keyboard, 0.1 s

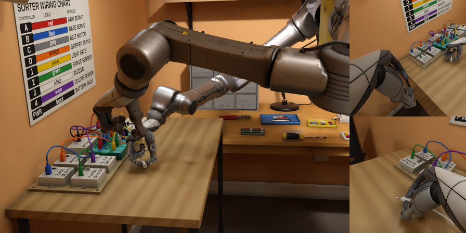R -115 521 1240, 12 89 -43, -96 0 -28, 0, tips 18 39 122, 19 61 123, 7 47 72, -11 44 64. L -114 301 897, 17 94 30, 87 0 -50, 10, tips 17 -32 122, 18 -70 124, 7 -46 80, -11 -43 72. Base. Camera 545, -1 28 96, 100 4 0

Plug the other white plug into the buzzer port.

R> d1 r6 middle 0 0 -1 ring 0 1 -1 L> x1
